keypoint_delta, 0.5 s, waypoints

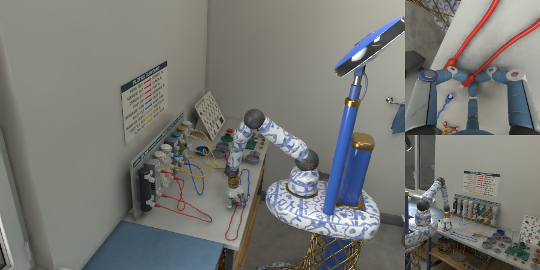R 216 1157 1550, 17 98 14, -98 14 15, 16, tips 0 -17 131, 13 8 130, -12 8 132. Base. Camera 1158, 1 43 90, 100 -2 0

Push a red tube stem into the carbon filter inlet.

R501493500495499503507498501t500524483i474485475m527483473 B500500500
